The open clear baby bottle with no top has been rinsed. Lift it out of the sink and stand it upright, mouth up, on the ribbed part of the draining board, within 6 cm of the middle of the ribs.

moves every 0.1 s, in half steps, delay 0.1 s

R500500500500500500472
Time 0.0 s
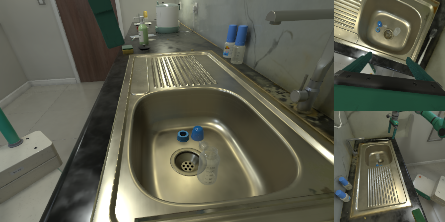C532 R474513329520598504531497405128e384460269

R506510502500502498500
R518528501500504498500
R532550503502508494500
R544570504502512490500
R552584506501518486500
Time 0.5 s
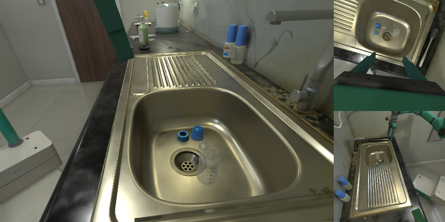C532 R479520329523597503527497404100e386463269

R560594509503522484500
R562596509503526480500
R562596507503528478500
R562596505503528478500
R564596505503528478500e527580515
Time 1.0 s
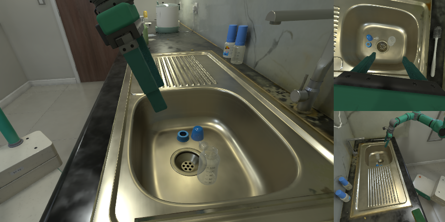C532 R495545331538593499505497400100e392478271

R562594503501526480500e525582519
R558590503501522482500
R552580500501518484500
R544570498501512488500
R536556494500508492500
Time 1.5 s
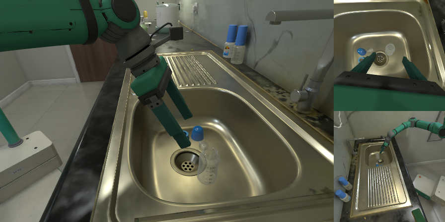C532 R511571332550586492484500401100e400501277

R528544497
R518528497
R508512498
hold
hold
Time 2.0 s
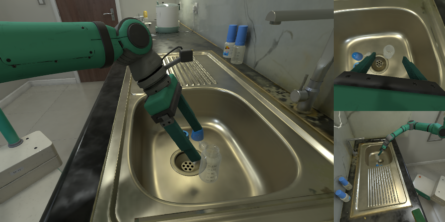C532 R516577331552585491482500402100e402505280

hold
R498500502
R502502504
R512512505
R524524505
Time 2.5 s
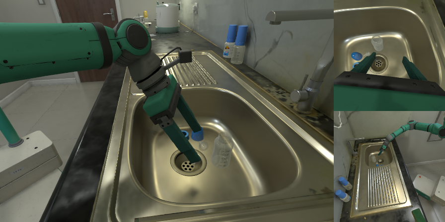C532 R516578331552585490482500402100e402505279

R532536505
R538546498
R536548496500500498500
R532544495
R526536497
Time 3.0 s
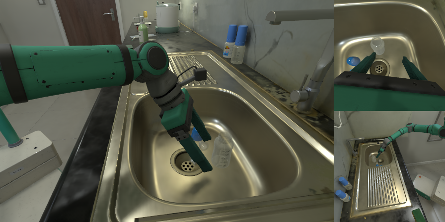C532 R524589332552585491482500402100e407511286

R520530499
R514522497
R510514498
hold
hold
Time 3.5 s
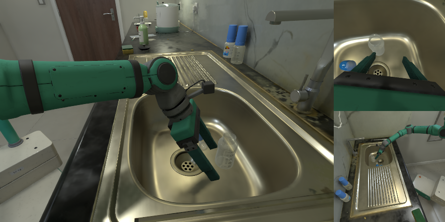C532 R529595331552585491482500402100e410515290

R500500500
hold
R508500506500498500500
R521500517500496498500
R535500528500494498500
R546500534500490498500
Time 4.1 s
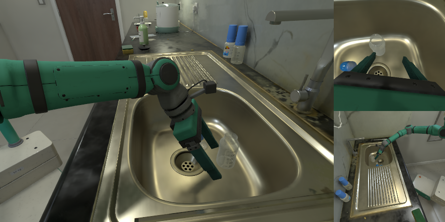C532 R531595334553584492484500401100e413515293

R546498534500490498500
R539498528e532492533
R529498523
R521498515
R512498507
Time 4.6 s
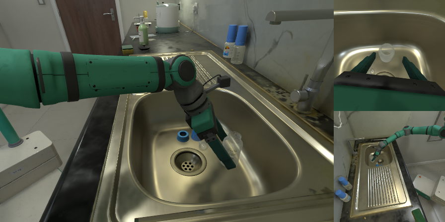C532 R541595341554584494489500401100e419514300

R504500504
hold
R500500500
hold
R506500502500500498500
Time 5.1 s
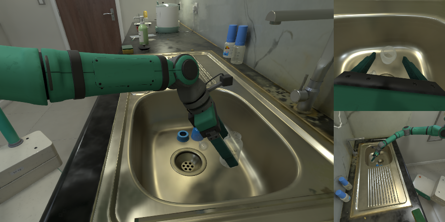C532 R543595342554584494489500401100e421514302

R514500503
R518500503
R514498501
R508500502
R504500500
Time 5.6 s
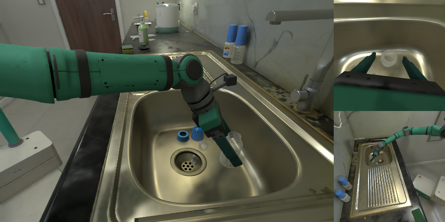C532 R546595342555583494489500401100e423514304

hold
hold
R500500500500500500460
R500500500500500500460
R500500500500500500460
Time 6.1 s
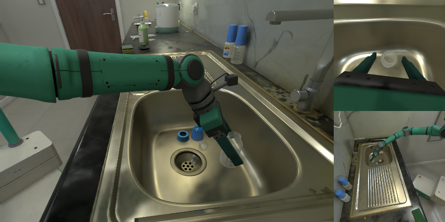C532 R546595343555583494489500401080e423514304

R500500500500500500460
R500500500500500500460
R500500500500500500490
R500500500500500500490
R500488500500500500490
R498472500
R494448502
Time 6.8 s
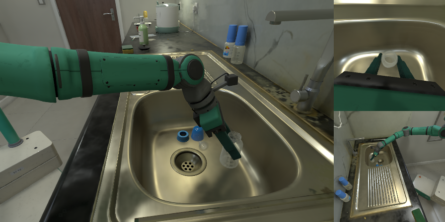C532 R546593343555583494489500401053e423512304

R490428508
R481412519500498500500
R473404531500496500500
R466406544500494500500
R463412558500492502500
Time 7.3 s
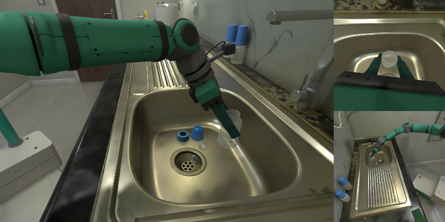C532 R541572348556583495491500400053e421501297

R459420570500490502500
R459428578500490502500e508454502
R458438586500488502500e512458509
R460446594500488500500
R462454598500486500500
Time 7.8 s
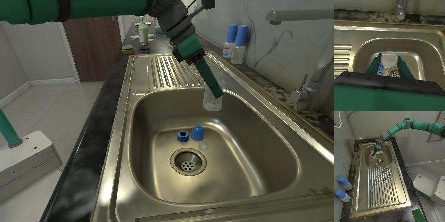C532 R530553367556583500500500400053e424490299

R462460600500486502500
R465466604500486502500
R467470606500486500500
R469476608502486500500
R469482610502486500500
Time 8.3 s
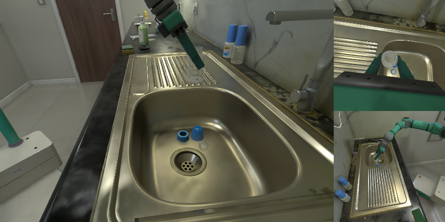C532 R521543395555583507513500401053e431485309

R471488611500486500500
R473490611500486500500
R477496611500488500500
R479502611502488500500
R479508611500490500500
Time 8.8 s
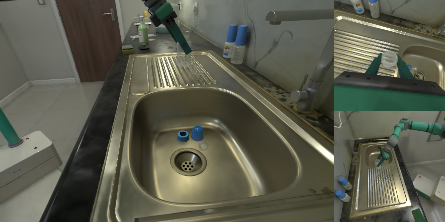C532 R513541424554583514525500403053e439484327

R481514607500490500500
R484522599
R490528585502496500500
R493532566
R496534546
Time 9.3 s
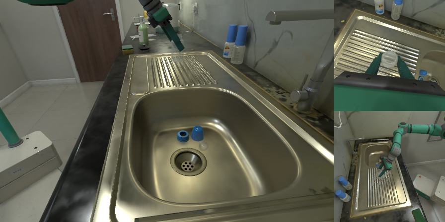C532 R509545448552584517530500405053e444487344

R497532528
R499526514
R500516504
hold
hold
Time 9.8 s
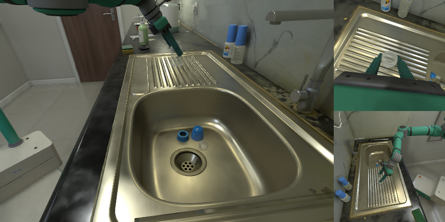C532 R509553455553583517531500405053e445491350

R500500500
R500502500
R500506500
R500510500
R500510500
R500510500
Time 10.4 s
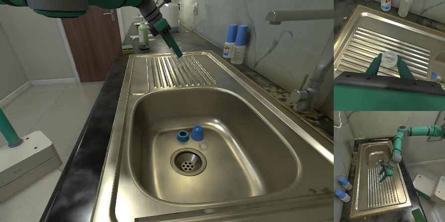C532 R509554456552583517531501405053e445492350

R500510500
R500510500
R500510500
R500500500
hold
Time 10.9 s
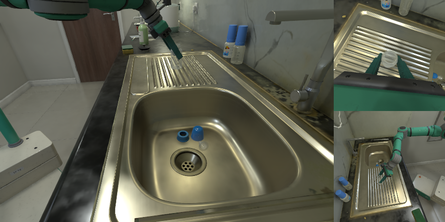C532 R509556456552583517531500405053e445493350

hold
hold
hold
hold
R500500502500498500540
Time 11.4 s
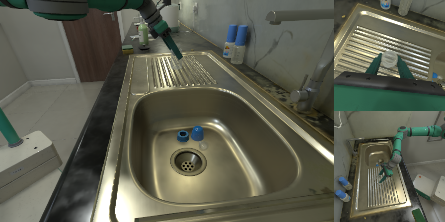C532 R509556455553583517531500405053e444493350

R500500502500500500540
R500500500500500500530
hold
R496492496
R488478495
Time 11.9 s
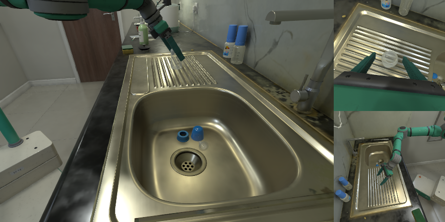C532 R508556455552583517531500405100e445493350

R478460491
R467444489
R463432488
R461424488
R463424490
